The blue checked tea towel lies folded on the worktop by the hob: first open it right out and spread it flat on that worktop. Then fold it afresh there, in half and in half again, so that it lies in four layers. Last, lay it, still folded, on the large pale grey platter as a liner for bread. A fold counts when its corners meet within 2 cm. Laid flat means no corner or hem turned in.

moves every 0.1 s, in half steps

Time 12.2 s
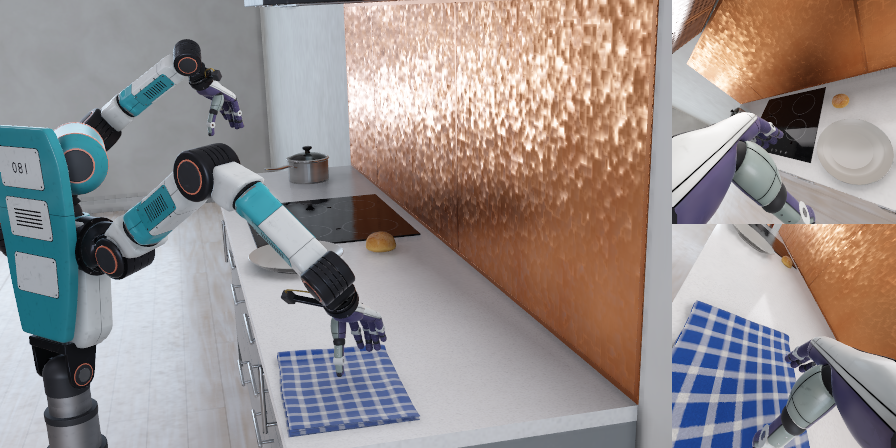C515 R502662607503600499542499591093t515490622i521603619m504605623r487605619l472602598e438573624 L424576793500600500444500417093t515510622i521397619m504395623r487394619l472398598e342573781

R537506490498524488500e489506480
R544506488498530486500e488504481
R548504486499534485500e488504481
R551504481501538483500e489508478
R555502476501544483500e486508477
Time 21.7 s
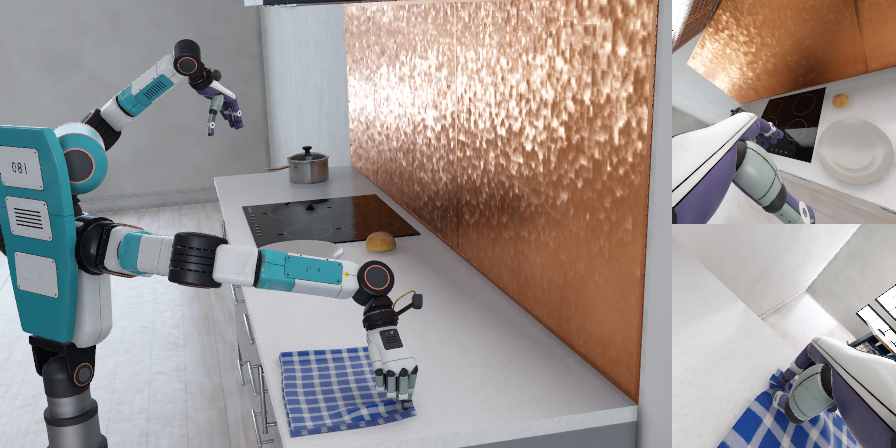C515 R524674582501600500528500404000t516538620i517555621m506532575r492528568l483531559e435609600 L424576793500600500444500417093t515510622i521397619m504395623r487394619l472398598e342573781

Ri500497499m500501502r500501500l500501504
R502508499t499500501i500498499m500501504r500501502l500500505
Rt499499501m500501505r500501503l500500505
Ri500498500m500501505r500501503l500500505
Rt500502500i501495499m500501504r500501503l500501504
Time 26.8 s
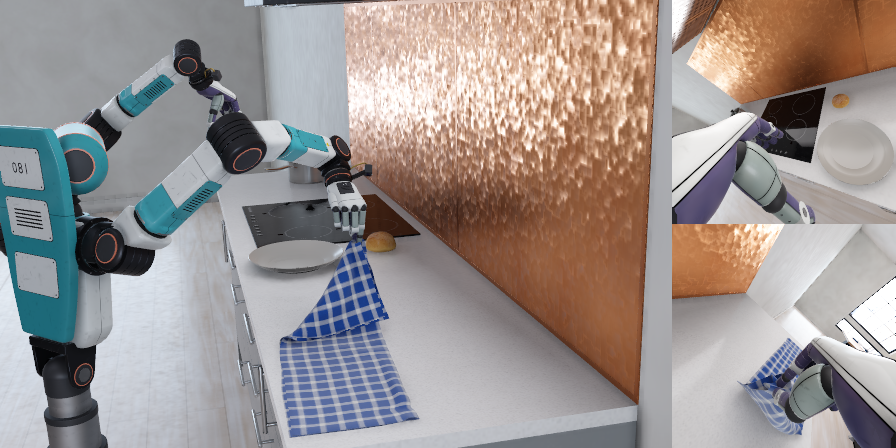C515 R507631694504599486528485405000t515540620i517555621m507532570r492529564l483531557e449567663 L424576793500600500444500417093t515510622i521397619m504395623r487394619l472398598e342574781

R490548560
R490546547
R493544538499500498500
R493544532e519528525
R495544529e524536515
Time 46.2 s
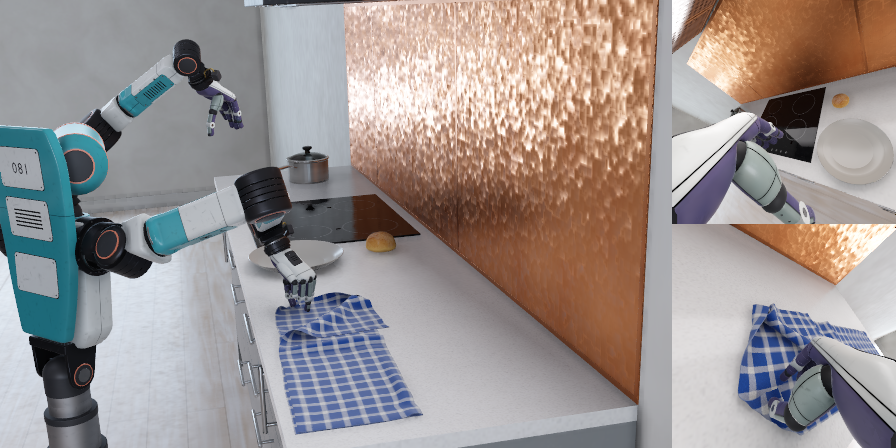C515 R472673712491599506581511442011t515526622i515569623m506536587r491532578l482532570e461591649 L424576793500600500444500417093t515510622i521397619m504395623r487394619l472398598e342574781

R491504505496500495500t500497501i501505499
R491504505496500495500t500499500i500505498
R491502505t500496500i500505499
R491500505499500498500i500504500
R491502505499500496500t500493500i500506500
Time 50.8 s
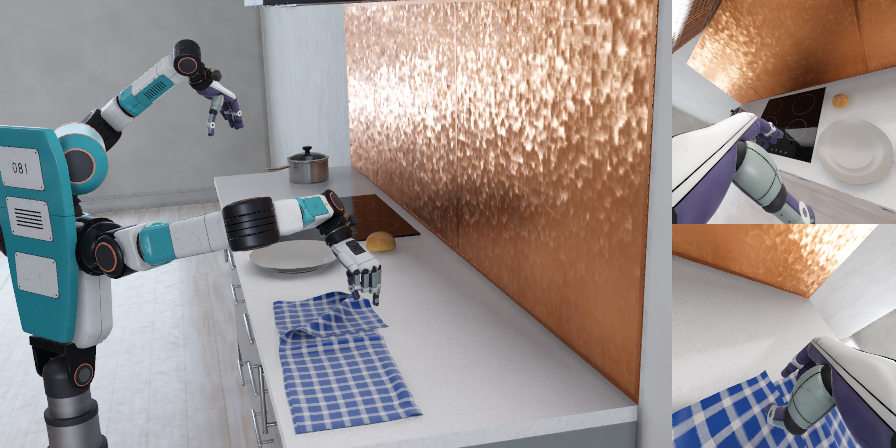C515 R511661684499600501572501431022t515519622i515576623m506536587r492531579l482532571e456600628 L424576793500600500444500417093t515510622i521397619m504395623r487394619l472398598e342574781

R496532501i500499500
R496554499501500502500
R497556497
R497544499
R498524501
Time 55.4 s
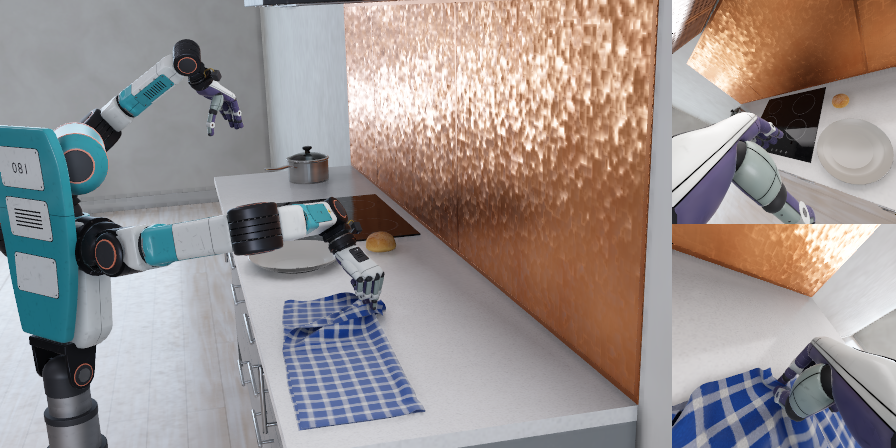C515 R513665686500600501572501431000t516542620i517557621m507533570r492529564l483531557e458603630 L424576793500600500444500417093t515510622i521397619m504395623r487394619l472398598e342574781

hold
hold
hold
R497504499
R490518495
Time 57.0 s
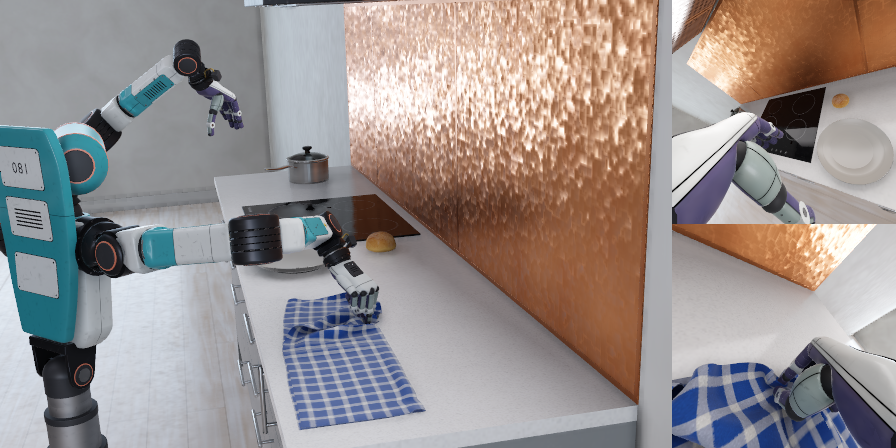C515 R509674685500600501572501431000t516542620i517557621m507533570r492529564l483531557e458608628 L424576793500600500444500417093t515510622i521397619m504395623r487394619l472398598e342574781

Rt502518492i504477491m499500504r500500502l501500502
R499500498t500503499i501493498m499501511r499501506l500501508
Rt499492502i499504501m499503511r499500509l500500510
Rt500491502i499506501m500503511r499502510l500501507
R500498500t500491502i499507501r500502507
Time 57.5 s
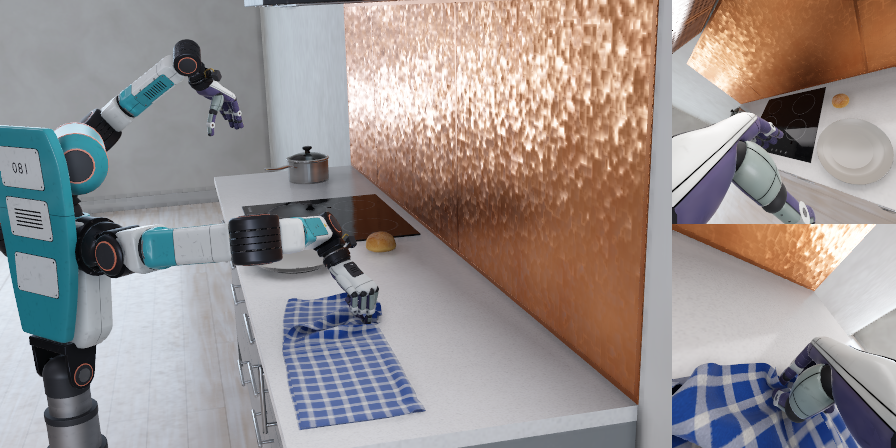C515 R509674684500600501572501431000t515538621i516559622m506535582r491530574l482531565e458608628 L424576793500600500444500417093t515510622i521397619m504395623r487394619l472398598e342574781

Rt500492502i499505501m500501505r500501503l500501502
Ri500501500r500501501l500501505
Rt500494500i500501500
R500502500t500491500i500503500l500501502
R500504500t499490500i499504501l500501501
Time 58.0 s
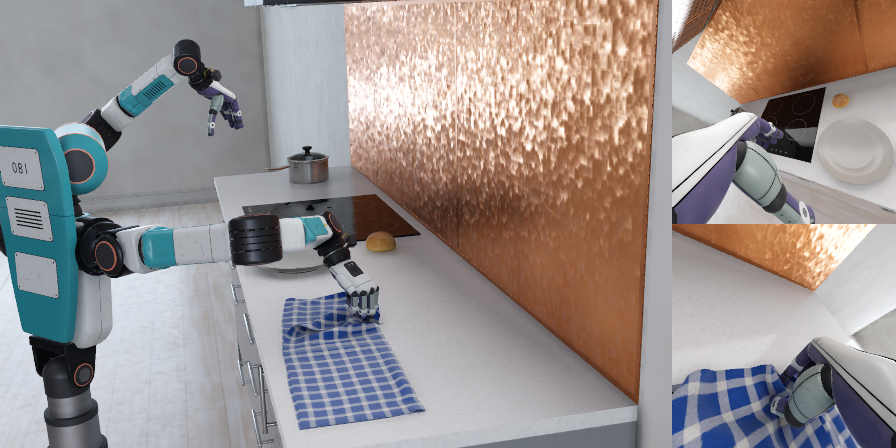C515 R510673684500600501572501431006t515529622i516564622m506536587r491532578l482532570e458608628 L424576793500600500444500417093t515510622i521397619m504395623r487394619l472398598e342574781

Rt500492500
R497504499t500491500i500505500l500500501
Rt500490500i500507500
Ri500508500
R500504500
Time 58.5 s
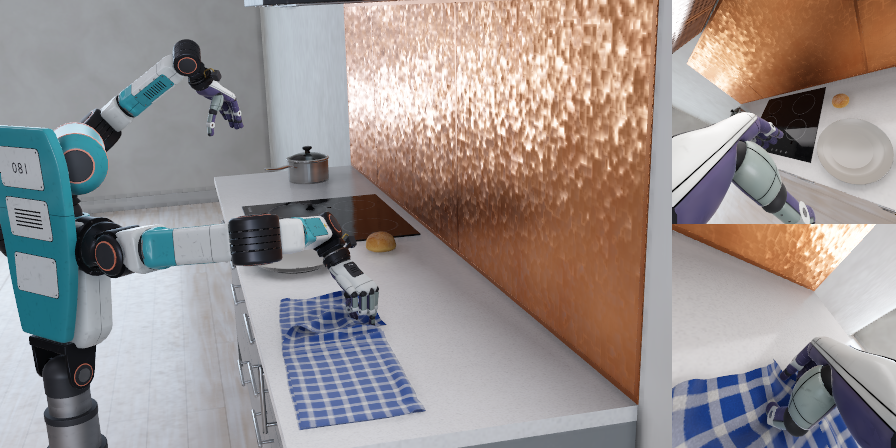C515 R509674684500600501572501431020t515519621i515572623m506536587r491532578l482532570e458608628 L424576793500600500444500417093t515510622i521397619m504395623r487394619l472398598e342574781

Rt500494500i500507499
Rt500493501i500509499
Ri500509499
Rt500494501i500501500
Rt501506500i501487500m500499497r500499497l501500499
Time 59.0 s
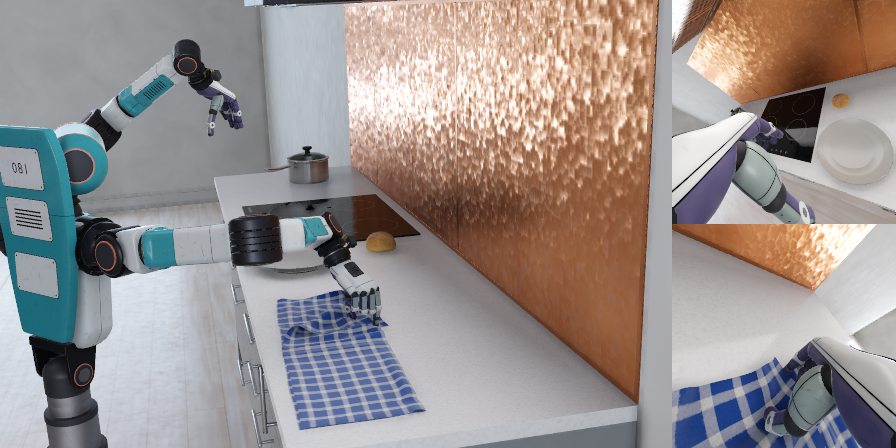C515 R510674685500600501572501431030t515514622i515581622m506536587r491532578l482532570e458608628 L424576793500600500444500417093t515510622i521397619m504395623r487394619l472398598e342574781

Rt501517497i502476498m500498496r500499496l501499496
Rt502521496i502476496r500499497l501500497
R499504498t501511498i501491498m500500499l501500499
Rt500494502i499512502m500501502r500500501l500501502
Rt499484503i498524503m500501503r500500502l500500504
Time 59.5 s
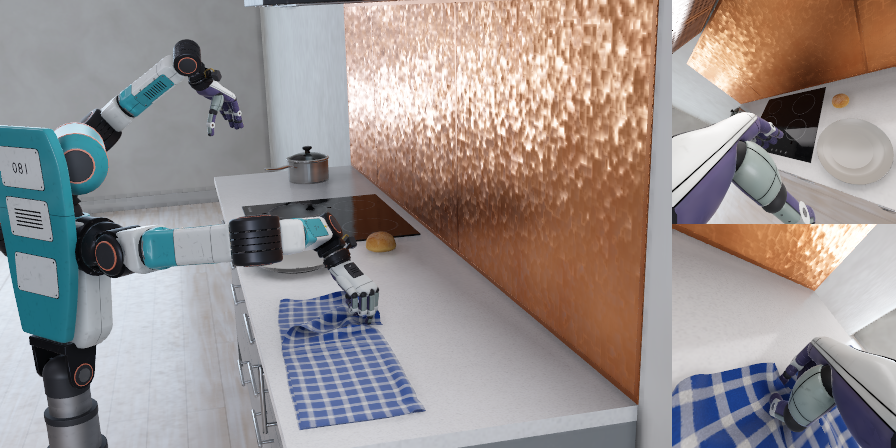C515 R509674685500600501572501431003t516529619i517561621m506535584r491531576l482532567e458608628 L424576793500600500444500417093t515510622i521397619m504395623r487394619l472398598e342574781

R499502498t498483503i498523502m500501503r500500502l500501502
Rt499485502i499518500l500501502
R500506500t499488501i499512499m500501501
Rt499489500l500500501
R497506499t500499500i500497500m500500499
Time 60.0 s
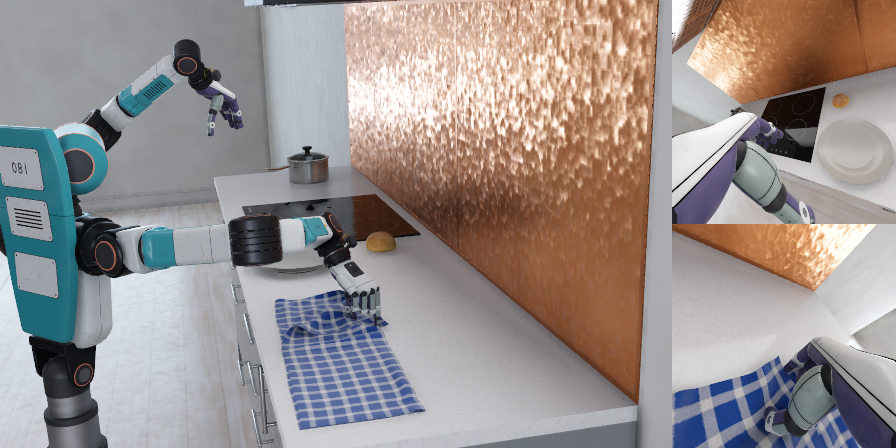C515 R510674685500600501572501431034t515513622i515587622m507536587r491531578l482533570e458608628 L424576793500600500444500417093t515510622i521397619m504395623r487394619l472398598e342574781

R497504499t501511499i501485501m500499497r500499497l501499498
Rt501523496i502474499m500498496r500499496l501499496
Rt502527494i503473497m500498496r500499496l502499496
Ri502482496m500498496r500499496l502500496
Rt500503500i500497499m500498496r500499496l502500496
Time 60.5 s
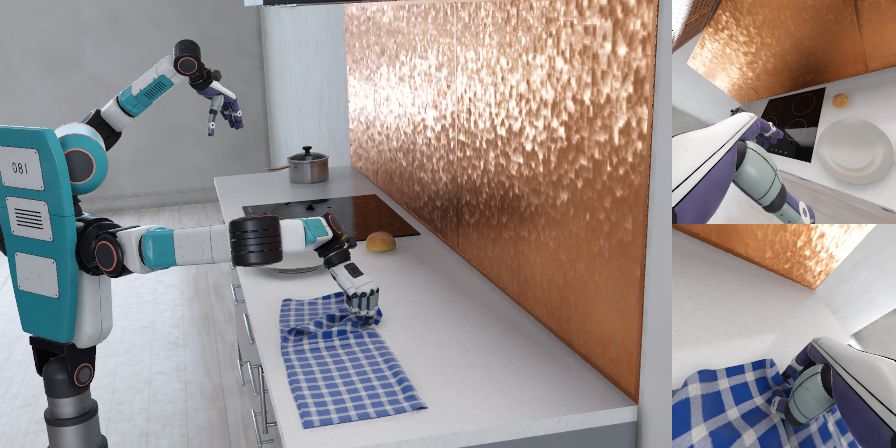C515 R509674684499600501572501431000t517538617i517559621m507534582r492530574l483531565e458609628 L424576793500600500444500417093t515510622i521397619m504395623r487394619l472398598e342574781

R500500500t499498502i499503500m500499496r500499496l501499496
Rt499495503i499505501m500499496r500499496l500499496
Rt499495502i499505501m500499496r500499496
Rt499495502i499505501m500500497r500500496l500501499
Rt499495502m500501499r500501498l500501502
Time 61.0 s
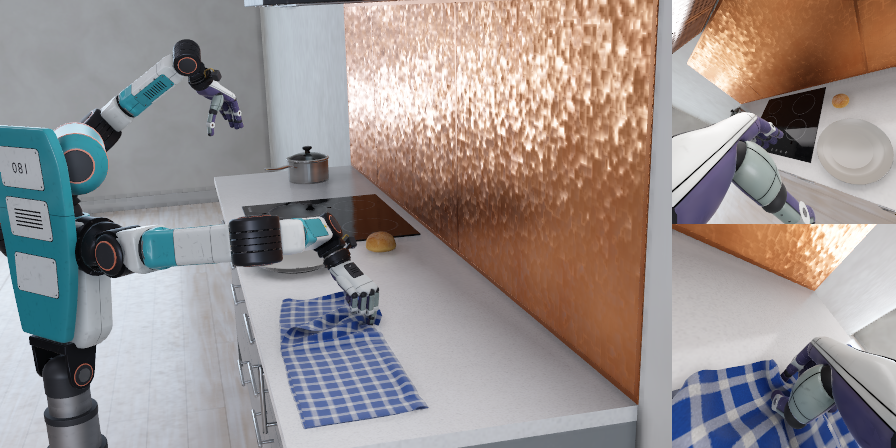C515 R510674684500600501572501431000t516535619i516564622m507532576r492528569l483530560e458609628 L424576793500600500444500417093t515510622i521397619m504395623r487394619l472398598e342574781

Rt499495502i499503501m500501502r500501501l500501504
Rt499494502i499503501m500501504r500501503l500500505
R497484499t499495502m500501505r500501503l500500505
R497458499t499497502i500499500m500501503r500501503
R503444501500504500500t500498501i501500500m500501503
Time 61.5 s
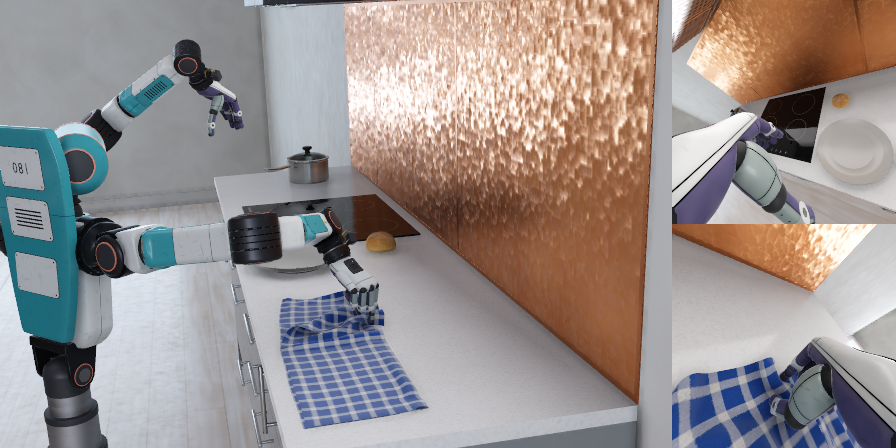C515 R509670684500600501572501431006t515530621i515568623m507534580r492530573l483531565e457606627 L425576793500600500444500417093t515510622i521397619m504395623r487394619l472398598e342574781

R505452503500510500500t500495500i500504500m500501503r499500503l500501502
R509470501498520501500t500491500i500507500m499502505r499501503l500500504
R514484504498526501500t500491500i500507500m499502505r499501503l500500504
R514492506500530500500i500504500m500501503l500501502
R513494508500530500500r500500501l500501502
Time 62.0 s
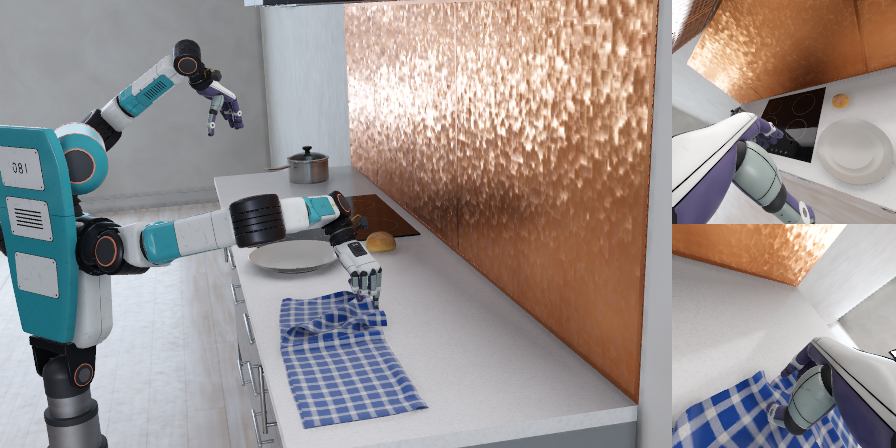C515 R512663685499600500560500420019t515521622i515575623m506536586r491531578l482531569e459600635 L424576793500600500444500417093t515510622i521397619m504395623r487394619l472398598e342574781

R514494506500530500500
R516494505500530500500
R514494506500530500500
R514494506499530498500
R510494505499522498500
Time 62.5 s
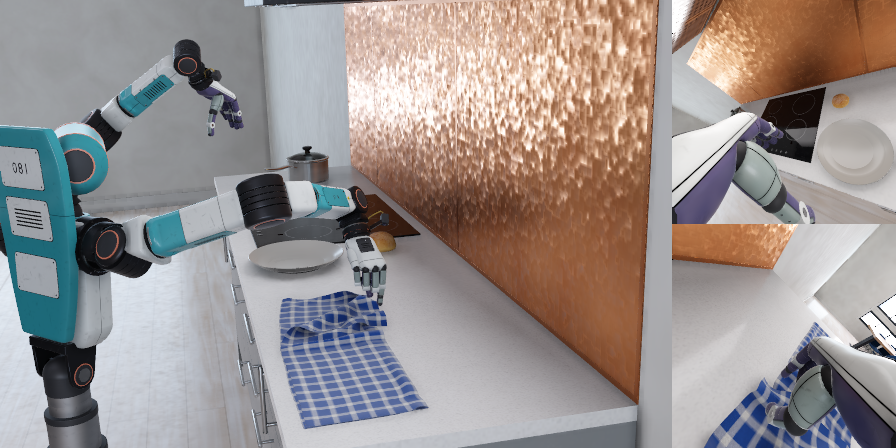C515 R517661687500600500531500405021t515519622i515575623m506536587r491531579l482532570e462594647 L424576793500600500444500417093t515510622i521397619m504395623r487394619l472398598e342574781

hold
hold
hold
hold
hold
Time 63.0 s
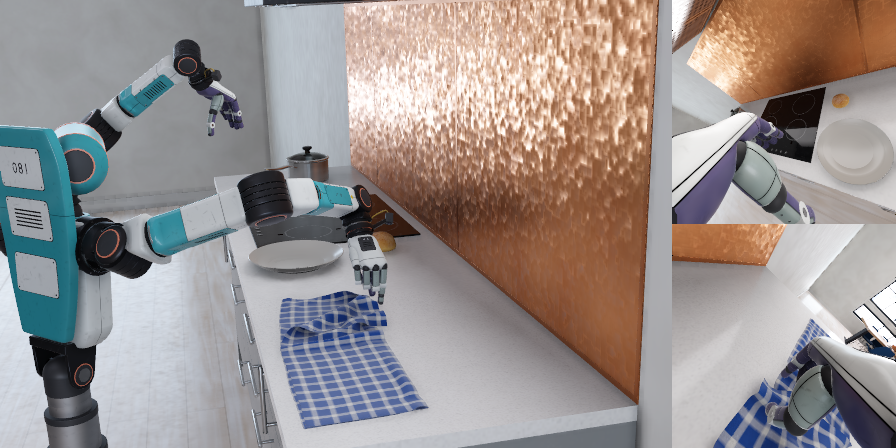C515 R517661688500600500528500404021t515519622i515575623m506536587r491531579l482532570e462593649 L424576793500600500444500417093t515510622i521397619m504395623r487394619l472398598e342574781

R503518503500512500500
R506534506500524500500
R507540508501526502500
R506538506503522501500
R503538503502512499500
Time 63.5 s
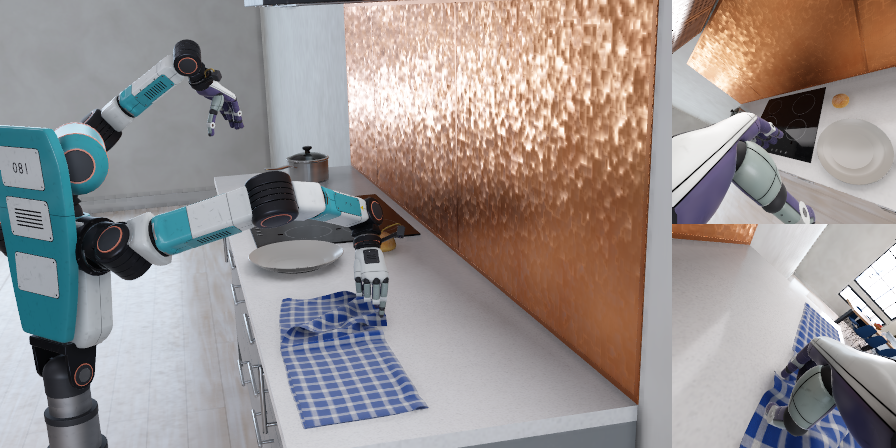C515 R519670689499600500509500400021t515519622i515575623m506536587r491531579l482532570e464596657 L424576793500600500444500417093t515510622i521397619m504395623r487394619l472398598e342574781

R500534500
R498520501
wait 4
R500502500
R500504500
Rt500499501
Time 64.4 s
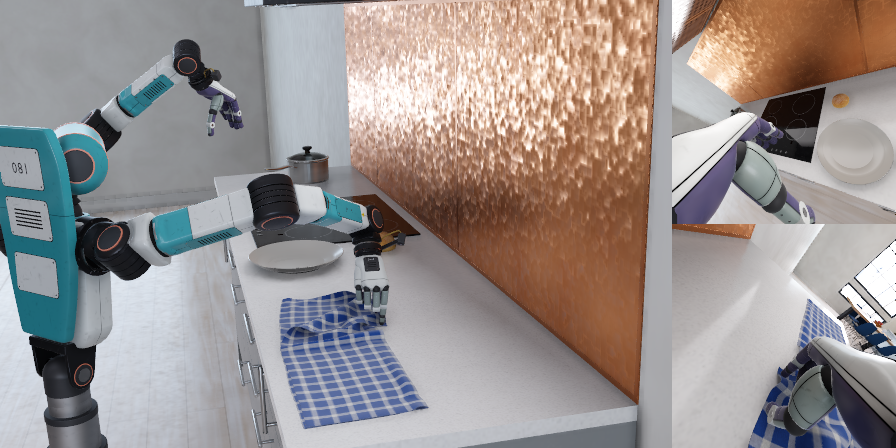C515 R519674689500600501509501400021t515520621i515576623m506536587r491531579l482532570e465597658 L424576793500600500444500417093t515510622i521397619m504395623r487394619l472398598e342574781

R499504498
hold
Rt500501501i500494500
Rt500505500i500491499
Rt500508500i500491499
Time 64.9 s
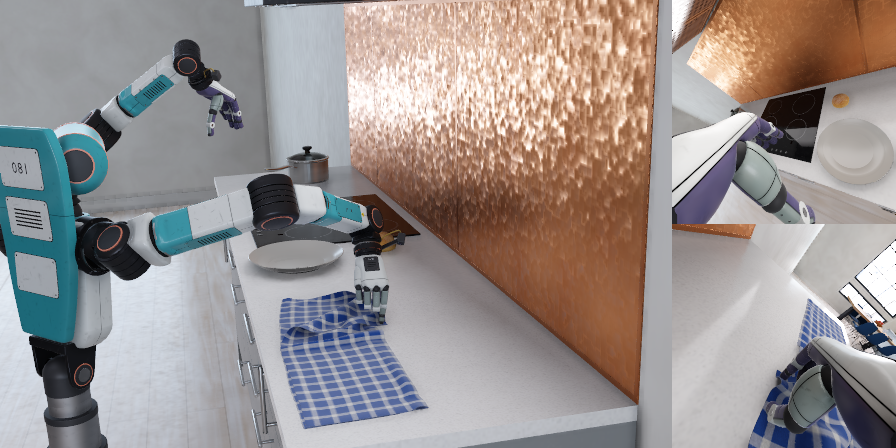C515 R519673690500600501509501400016t515522622i515568623m506536587r491531579l482532570e465597658 L424576793500600500444500417093t515510622i521397619m504395623r487394619l472398598e342574781

R499506498t500505500
Rt500505500i500499500
Rt500505500
hold
Rt500505500i500499500
hold
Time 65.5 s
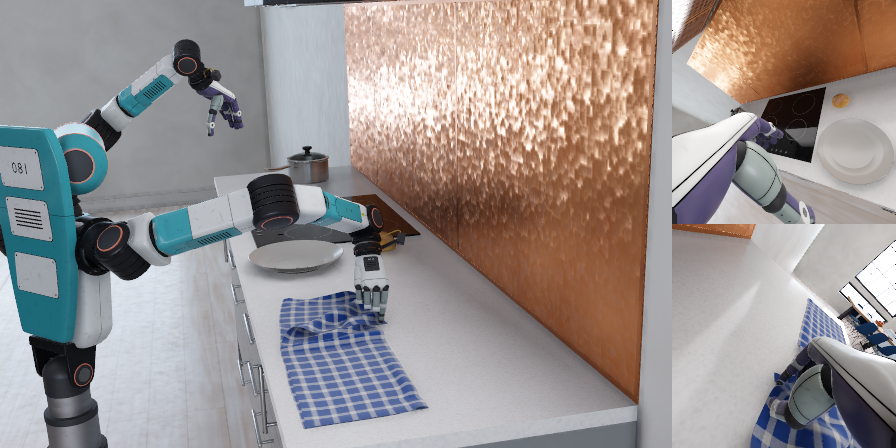C515 R519673690500600501509501400009t515527622i515566623m506536587r491531579l482532570e465597658 L424576793500600500444500417093t515510622i521397619m504395623r487394619l472398598e342574781

Rt501501499i500502500
R499504496t501512496i501491498m500499498r500499497l500500499
Rt503522492i503481495m500498496r500499496l501499497
R501504497t503526489i504475492m500498496r500499496l502499496
Rt502516493i503483494m500498496r500499496l502500496
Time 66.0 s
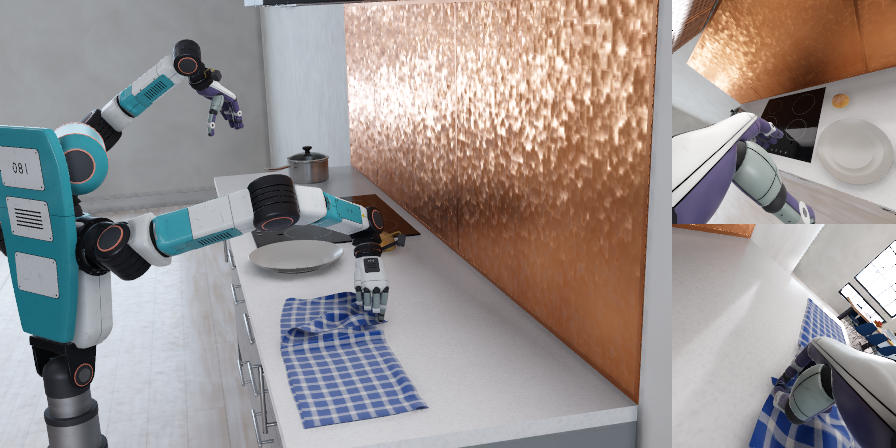C515 R519674689499600501509501400000t516540618i517556620m507535584r491531576l482531568e465597658 L424576793500600500444500417093t515510622i521397619m504395623r487394619l472398598e342574781

Rt502513494i502487495m500498496r500499496l502500496
Rt502511496i502490497m500498496r500499496l501499496
Rt501507498i501494498m500499496r500499496l501499496
Ri501493498m500499496r500499496l500500497
Rt502520492i503479492m500499496r500499496
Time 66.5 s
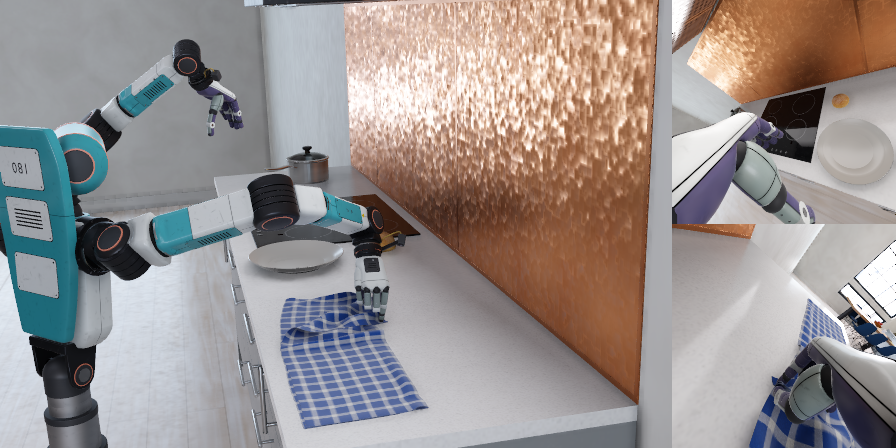C515 R519674689500600501509501400000t516541619i517556621m506533578r491529570l484530560e465597658 L424576793500600500444500417093t515510622i521397619m504395623r487394619l472398598e342574781

Rt503524489i505475489m500499496r500499496l500501498
Rt503526487i504473487m501499496r500500496
Rt503527486i504472486m501500496r500500496l500500498
hold
Rm500500497r500500497
Rm500500497r500500497
hold
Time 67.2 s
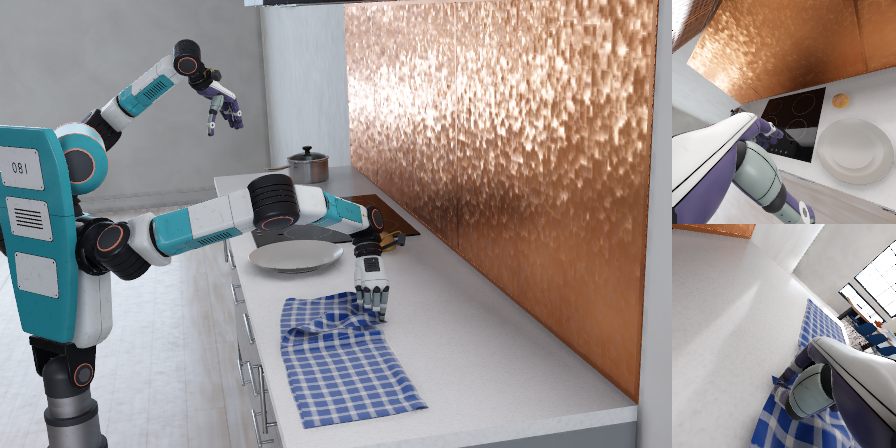C515 R519674689500600501509501400000t516543619i517557621m507532570r492528565l483531556e465597658 L424576793500600500444500417093t515510622i521397619m504395623r487394619l472398598e342574781

hold
R500484500r500501498
R503466503
R513454506
R520452508
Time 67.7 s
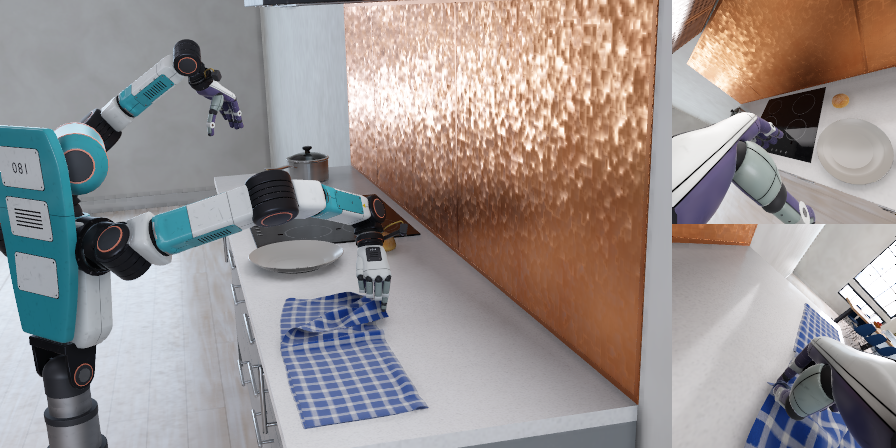C515 R521667690500600501509501400000t516543620i517557621m507532570r492529564l483531556e464595659 L424576793500600500444500417093t515510622i521397619m504395623r487394619l472398598e342574781

R514470506
R504490501
R499498498499500498500
hold
hold
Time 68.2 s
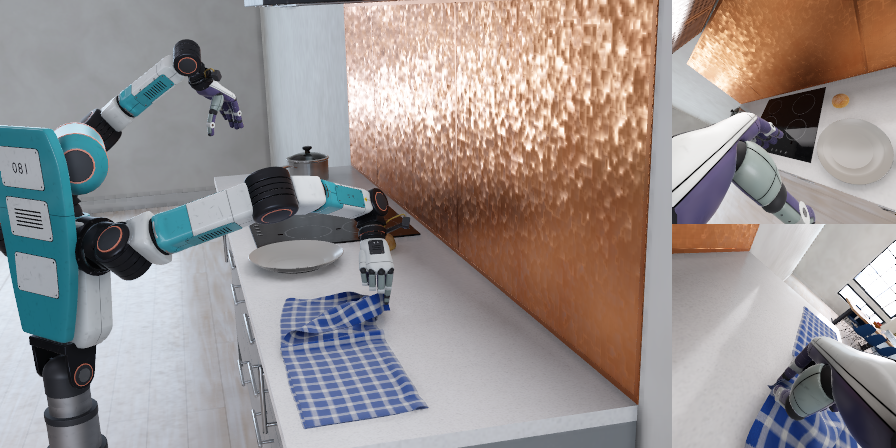C515 R522664691500600501509501400000t516543620i517557621m507532570r492529564l483531556e464594660 L424576793500600500444500417093t515510622i521397619m504395623r487394619l472398598e342574781

hold
hold
hold
hold
hold
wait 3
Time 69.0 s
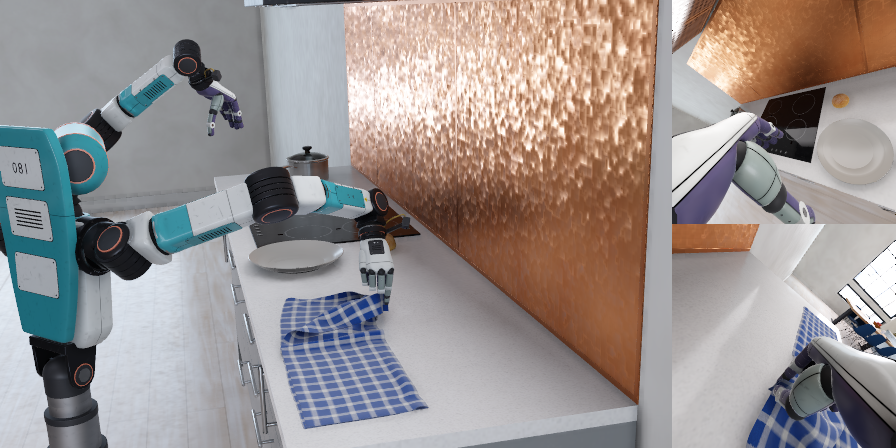C515 R522664691500600501509501400000t515543620i517557621m507532570r492529564l483531556e464594660 L424576793500600500444500417093t515510622i521397619m504395623r487394619l472398598e342574781

R500478500
R503458501500498500500
R510456505498488501500
R521466508496478499500
R529476512493470498500
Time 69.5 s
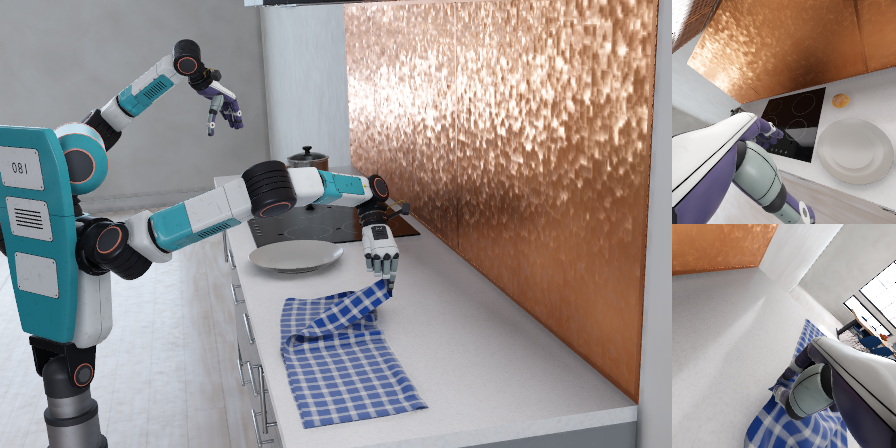C515 R525656692500600499518499402000t515543620i517557621m507532570r492529564l483531556e463591661 L424576793500600500444500417093t515510622i521397619m504395623r487394619l472398598e342574781

R532480515491468499500
R533484517492466496500
R531490519494464496500
R531492519494466496500
R530494522494466496500
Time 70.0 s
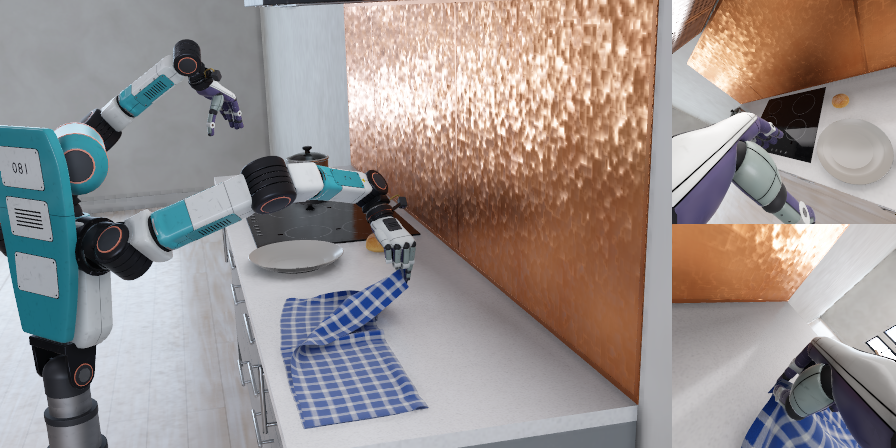C515 R535652697505600492551491414000t516543620i517557621m507532570r492529564l483531556e462589665 L424576793500600500444500417093t515510622i521397619m504395623r487394619l472398598e342574781

R531496524494466496500
R529496524496466495500
R530498526496466495500
R528500527496464495500
R526502527496464495500
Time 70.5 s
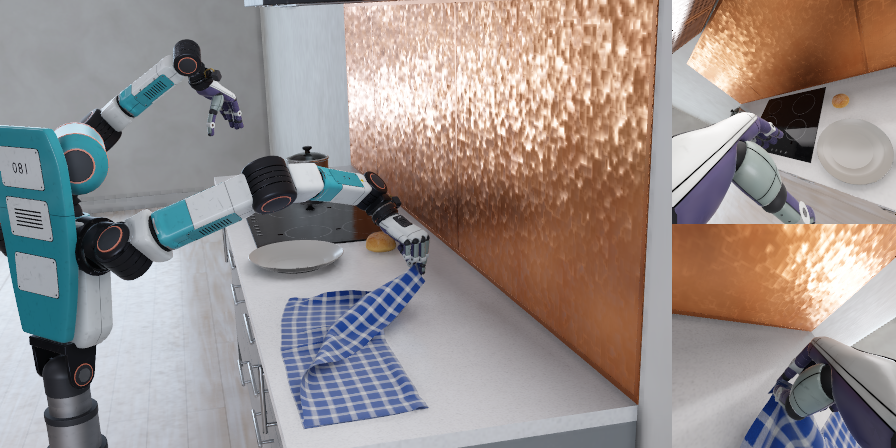C515 R542652703511599490573486434000t516543620i517557621m507532570r492529564l483531556e463590666 L424576793500600500444500417093t515510622i521397619m504395623r487394619l472398598e342574781

R524504530496466495500
R525506532498466492500
R523506532498466492500
R521508533498466494500
R522512535498466494500
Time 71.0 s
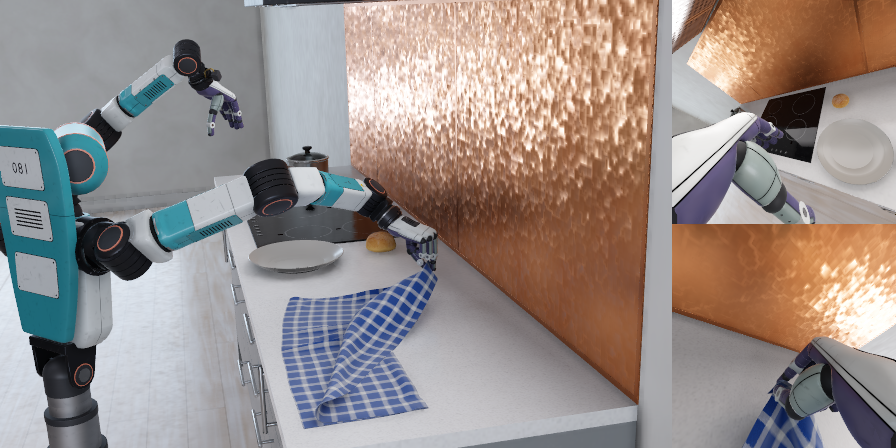C515 R550654712519598492590480461000t516543620i517557621m507532570r492529564l483531556e463591666 L424576793500600500444500417093t515510622i521397619m504395623r487394619l472398598e342574781

R520514536499466492500
R518516536499464492500
R516520537500464494500
R515524539500466494500
R515526541502466493500
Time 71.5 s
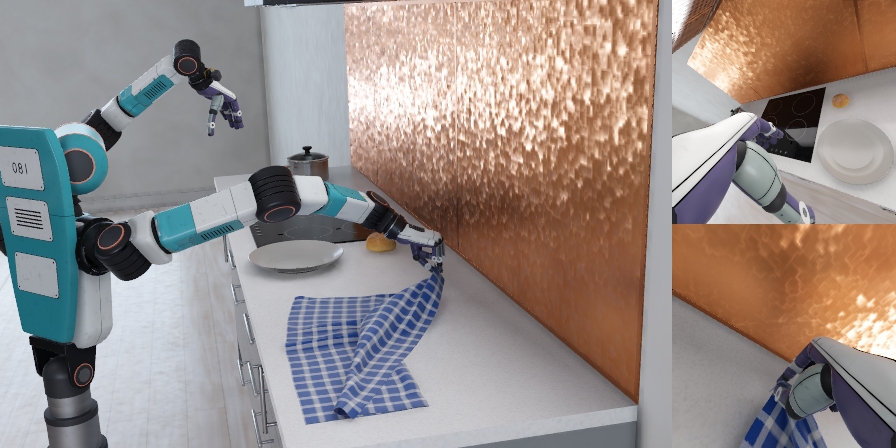C515 R555660724527596499596473496000t516543620i517557621m507532570r492529564l483531556e465595667 L424576793500600500444500417093t515510622i521397619m504395623r487394619l472398598e342574781

R513528540502466493500
R511530534500474494500
R509532529501482496500
R507536523501490497500
R505536515
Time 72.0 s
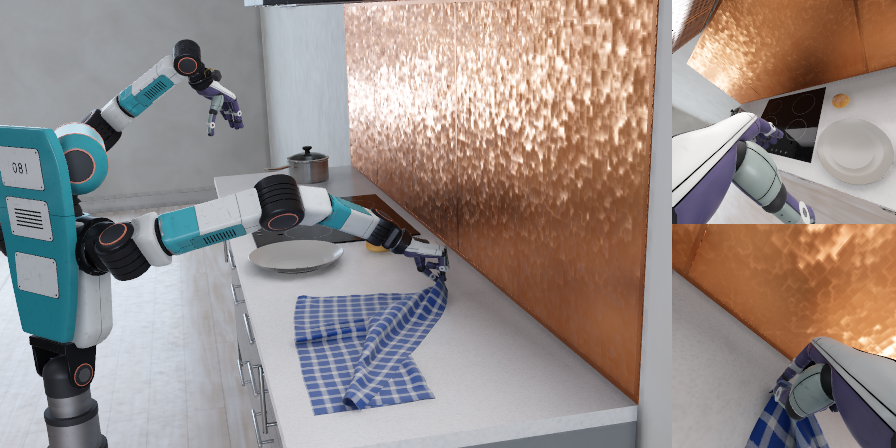C515 R559669732530595504594469514000t516543620i517557621m507532570r492529564l483531556e466601672 L424576793500600500444500417093t515510622i521397619m504395623r487394619l472398598e342574781

R502522508
hold
hold
hold
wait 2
R502498499t503523488i504473488m500500501r499500500l500500502
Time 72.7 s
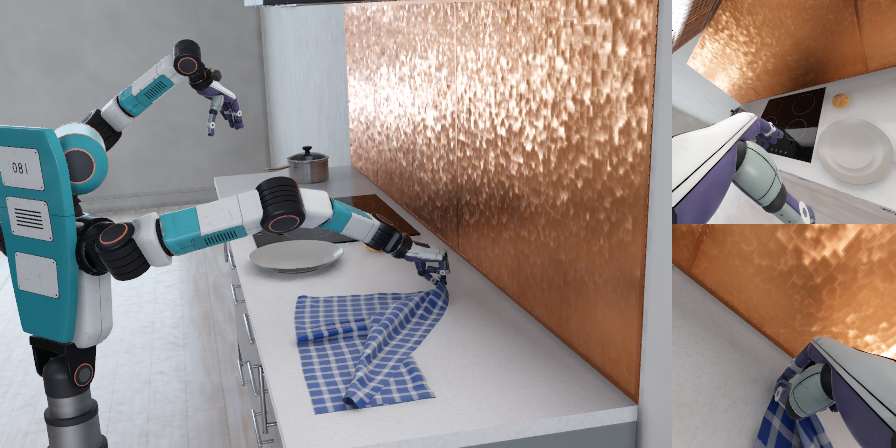C515 R559671733531595504594469514000t516543620i517557621m507532570r492529564l483531556e467603673 L424576793500600500444500417093t515510622i521397619m504395623r487394619l472398598e342574781

R504498501t501512495i502484494m499501508r500500504l500500505
R507498502t499495501i499500500m499503513r500501511l500501512
R509496501t499494502i499501500m499503513r500501508l500501508
R506496500t500490502i499505501m500502506
R506496500t500494502i499503501m500501503r499501503l500501502
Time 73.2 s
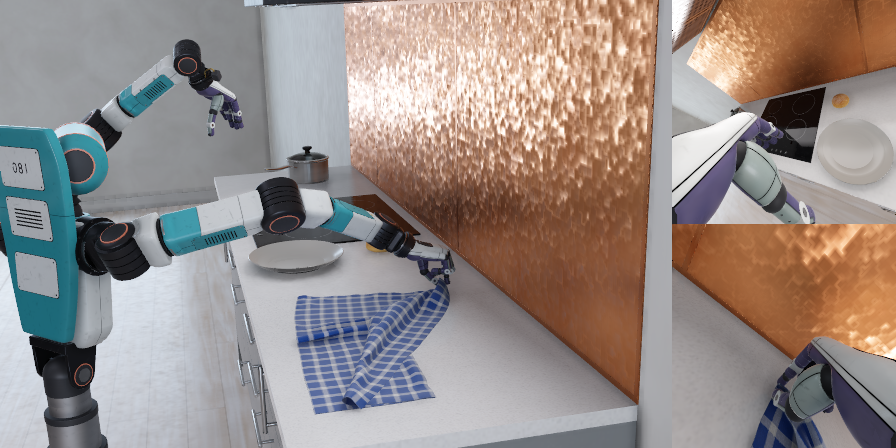C515 R561671733531595504594469514000t515538621i516558621m506535583r492530574l482531566e467603675 L424576793500600500444500417093t515510622i521397619m504395623r487394619l472398598e342574781

R506496500t500495501i499504501m500501504l500501502
R506496500t500494500i499506501r500501503l500501502
R507498502t500492500i499509501r500501502l500501502
R507494502t500491500i499509501l500500504
R504486501i500506500l500500503
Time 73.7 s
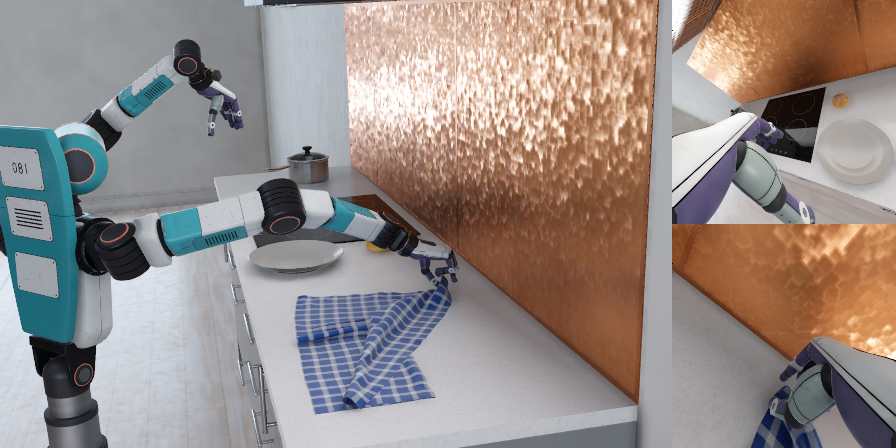C515 R563670734531595504594469514011t515526622i515570623m506536587r491531578l482532569e467604677 L424576793500600500444500417093t515510622i521397619m504395623r487394619l472398598e342574781

R499474498
R499464498
R499456498
R500452500
R498452501
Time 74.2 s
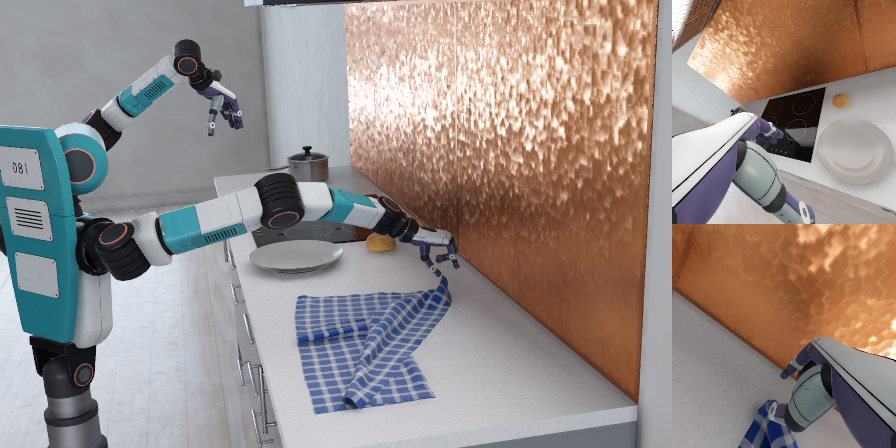C515 R563660734531595504594469514016t515523622i515572623m506536587r491532579l482532570e466600675 L424576793500600500444500417093t515510622i521397619m504395623r487394619l472398598e342574781

R498468501
hold
hold
hold
R499498498
hold
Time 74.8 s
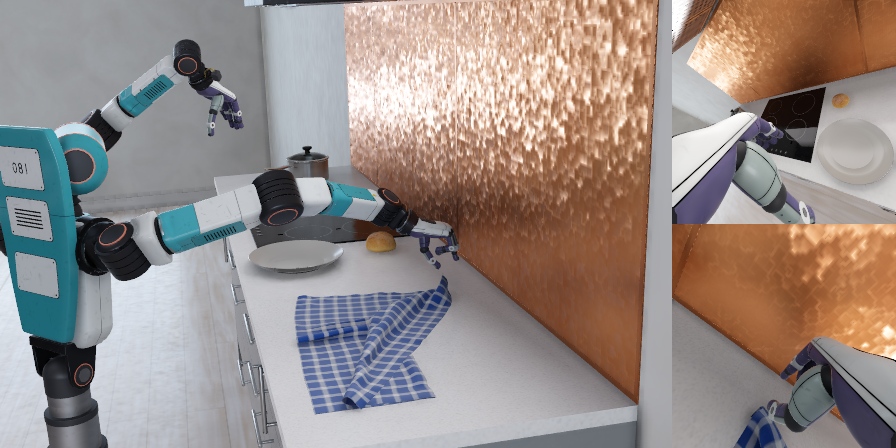C515 R563657734531595504594469514016t515523622i515572623m506536587r491532579l482532570e466599674 L424576793500600500444500417093t515510622i521397619m504395623r487394619l472398598e342574781

R499498498
R501494496
R501486489499502498500
R503478482499506498500e496486493
R503472476499508498500e494478494
